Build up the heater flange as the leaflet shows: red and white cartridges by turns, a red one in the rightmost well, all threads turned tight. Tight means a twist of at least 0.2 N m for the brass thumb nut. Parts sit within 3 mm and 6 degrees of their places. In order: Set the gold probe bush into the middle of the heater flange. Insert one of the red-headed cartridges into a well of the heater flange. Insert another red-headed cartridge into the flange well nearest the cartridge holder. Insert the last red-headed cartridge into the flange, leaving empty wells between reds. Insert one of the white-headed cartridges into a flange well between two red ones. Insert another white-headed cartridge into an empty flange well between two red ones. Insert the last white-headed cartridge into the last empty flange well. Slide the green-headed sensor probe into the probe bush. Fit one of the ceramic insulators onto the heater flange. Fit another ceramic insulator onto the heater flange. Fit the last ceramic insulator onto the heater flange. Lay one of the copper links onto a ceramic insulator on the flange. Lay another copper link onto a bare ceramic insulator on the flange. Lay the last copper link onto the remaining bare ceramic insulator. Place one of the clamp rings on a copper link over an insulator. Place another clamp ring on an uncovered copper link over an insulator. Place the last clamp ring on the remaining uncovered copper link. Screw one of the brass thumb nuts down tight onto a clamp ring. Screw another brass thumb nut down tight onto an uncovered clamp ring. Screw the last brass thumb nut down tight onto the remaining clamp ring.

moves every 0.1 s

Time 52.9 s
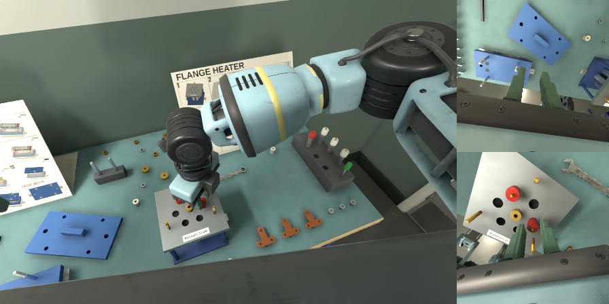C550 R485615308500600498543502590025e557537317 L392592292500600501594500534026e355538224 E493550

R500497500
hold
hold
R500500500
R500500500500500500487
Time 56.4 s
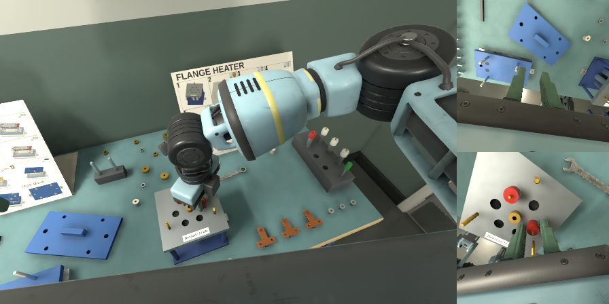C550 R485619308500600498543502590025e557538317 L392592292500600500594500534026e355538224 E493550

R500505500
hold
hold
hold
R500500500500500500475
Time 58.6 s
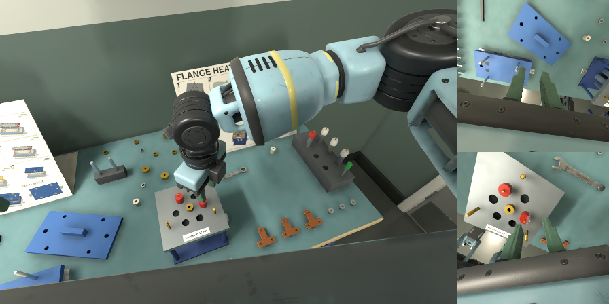C550 R490609313500600498550502587034e564533317 L392592292500600500594500534026e355538224 E493550

R548494536500521500500e545492496
R551499538500525499500e544498494
R551502539500529499500e542501492
R550504539500531500500e538502490
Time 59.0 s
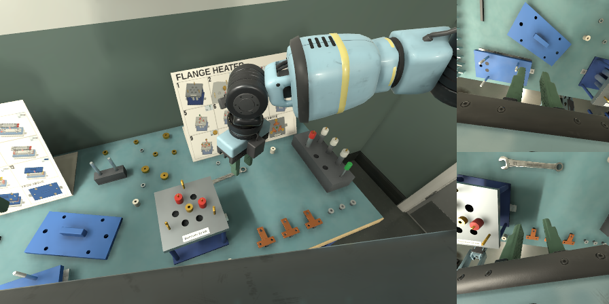C550 R511607329500600498578501562034e583531314 L392592292500600500594500534026e355538224 E493550

R551506539501531500500e534504490
R552506539501532499500e530505490
R551507539500533499500e525506491
R550506539501532499500e521505491
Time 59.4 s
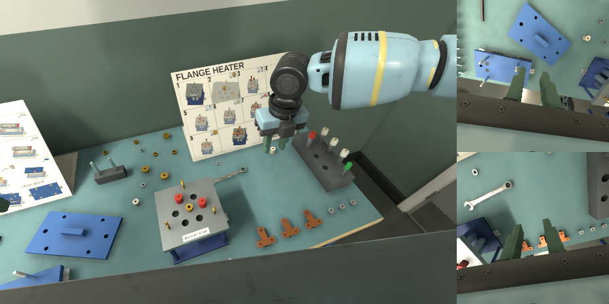C550 R531610344499600499597501524034e597534309 L392592292500600500594500534026e355538224 E493550

R552507539501531499500e518506492
R551506539501528500500e513506494
R551506539501526500500e508507496
R548506537501522499500e503508499
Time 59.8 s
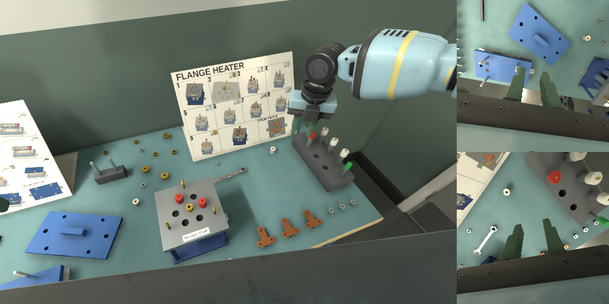C550 R556613364499600500596500474034e603537307 L392592292500600501594500534026e355538224 E493550

R542506532501516499500e499509501
R530505523501510499500e498507502
R513500510501504500500
hold
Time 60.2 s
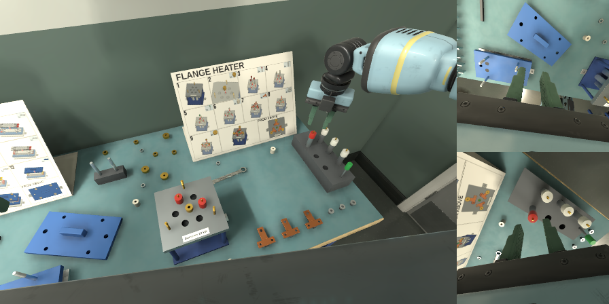C550 R569615373500600500591500457034e602539307 L392592291500600500594500534026e355538224 E493550

hold
hold
hold
hold
R499500501
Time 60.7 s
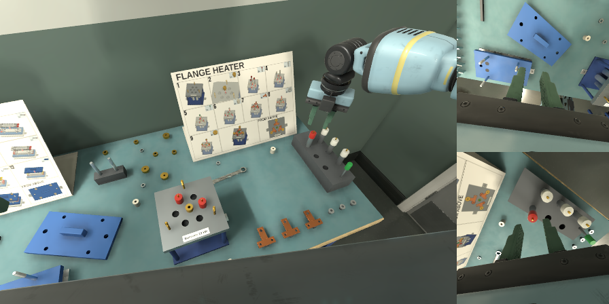C550 R569615373500600500591500458034e603539307 L392592291500600500594500534026e355538224 E493550

hold
R499501500
hold
R500500500
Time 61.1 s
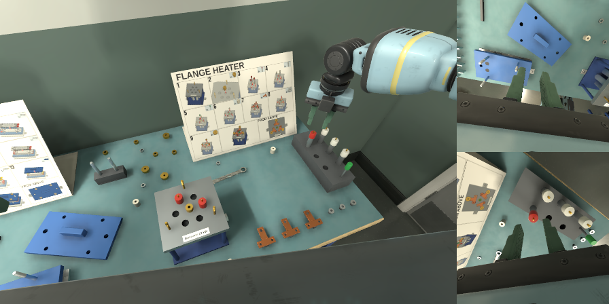C550 R569615373500600500591500458034e602539307 L392592291500600500594500534026e355538224 E493550

R500502500
R500515500
R500529499
R501530499
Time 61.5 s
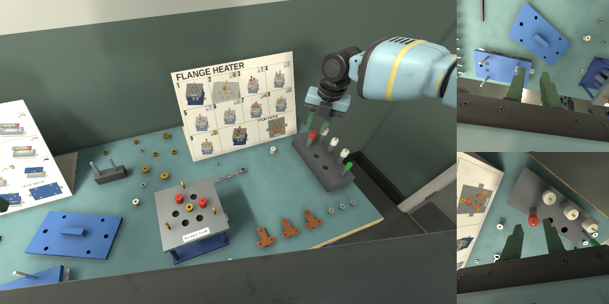C550 R569622373500600500591500458034e601543308 L392592292500600500594500534026e355538224 E493550

R501521500
R500511500
hold
hold
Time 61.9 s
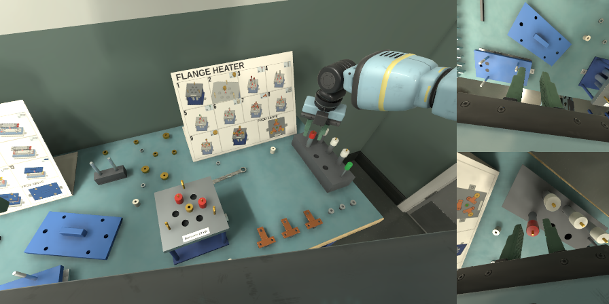C550 R569627373500600500591500458034e601546308 L392592292500600500594500534026e355538224 E493550

hold
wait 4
R501499501500500500466
hold
R500500500
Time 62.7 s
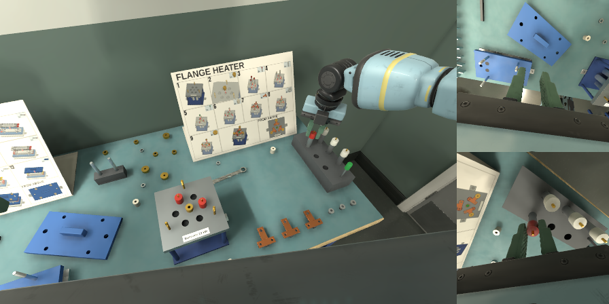C550 R569627373500600500591500458019e601546308 L392592291500600500594500534026e355538224 E493550

hold
hold
hold
R500492500
R500477500e503486498
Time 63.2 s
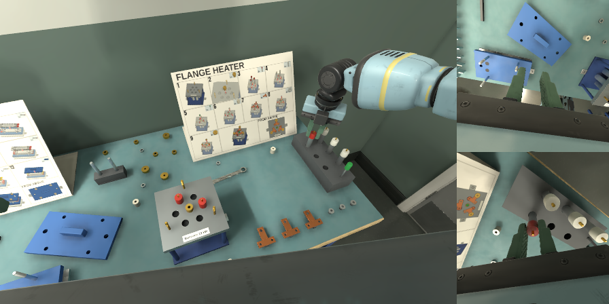C550 R569626373500600500591500458019e601545308 L392592291500600500594500534026e355538224 E493550

R500460500e504477497
R499448499e505474497
R492450493e506476496
R479458483499499500500e506478495
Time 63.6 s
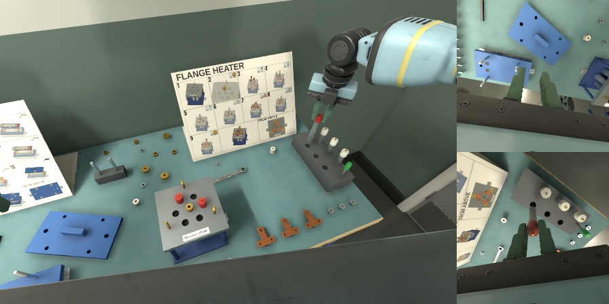C550 R568607372500600500591500458019e603535306 L392592292500600500594500534026e355538224 E493550

R467469474500498500500e504481495
R458481467500497500500e500485497
R453486463499497500500e495487500
R452491461499497500500e491490503
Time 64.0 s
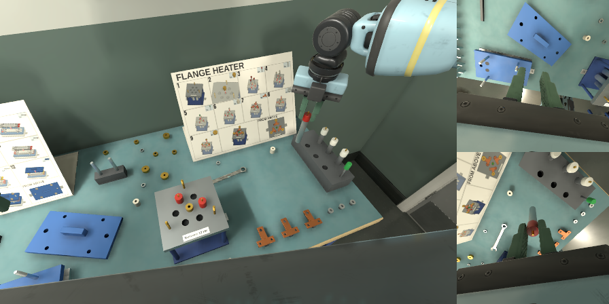C550 R551596359500600500592500461019e604528305 L392592292500600500594500534026e355538224 E493550

R452492461500496500500e489490504
R451491461500496501500e483489506
R452491461499496501500e479490508
R451491462499495501500e475489508
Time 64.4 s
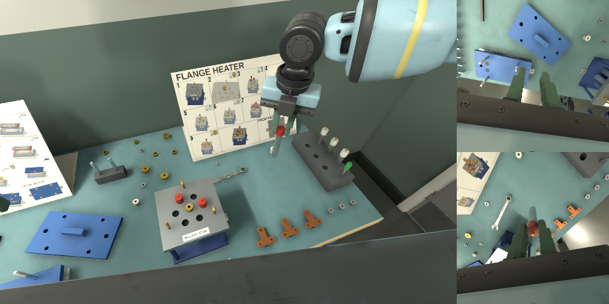C550 R529592341500600500594500467019e597523307 L392592292500600501594500534026e355538224 E493550

R452493462499496500500
R451489461500496500500
R452492461499495500500
R452492462500496501500e461489506
